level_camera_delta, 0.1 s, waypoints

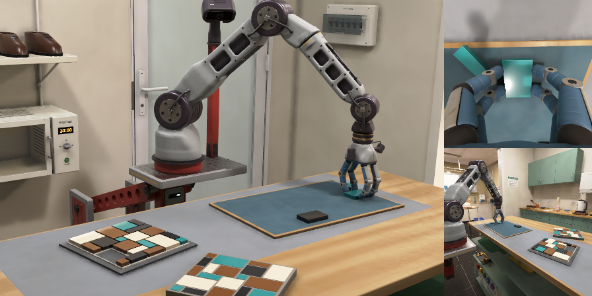R 419 545 1765, 0 100 0, 56 0 -83, 42, tips 18 -29 146, 18 29 146, -18 29 146, -18 -29 146. Camera 570, 1 23 97, 100 -2 0

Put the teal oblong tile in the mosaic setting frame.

R500499501500500500484t500510497i500485496m500485495r500516496
